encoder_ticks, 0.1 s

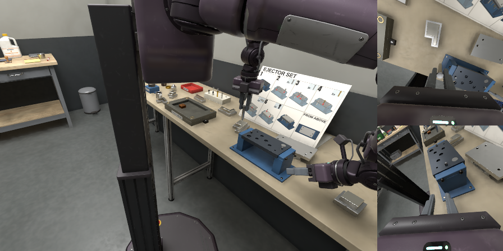R joints 78 41 -130 73 -27 58 -144, 409 -166 67, -39 72 -57, 92 28 -28, 26. L joints 87 40 -105 124 -77 -12 37, 345 128 169, 0 0 -100, 70 -71 0, 16. Torso joints 916. Base. Camera -7 -592 510, 13 86 -49, 99 -15 1
2935,2510,563,2876,1736,2705,415,26,3040,2506,850,3457,1174,1917,2471,16,916,0,0,2048

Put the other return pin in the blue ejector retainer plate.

2935,2510,563,2876,1736,2704,415,26,3094,2408,802,3441,1218,1952,2483,0,916,0,0,2048
